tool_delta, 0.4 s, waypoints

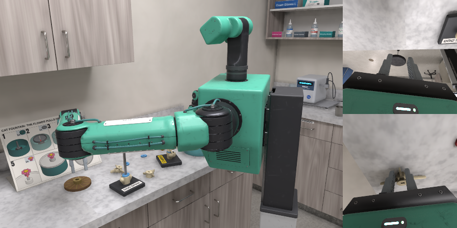R 128 643 1999, -24 95 20, -65 0 -76, 25. L -377 524 1048, 20 89 -41, 90 0 43, 38. Base. Camera 679, -1 28 96, 100 3 0

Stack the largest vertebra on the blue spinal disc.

R499500520500500500495 L500500500 B500500500
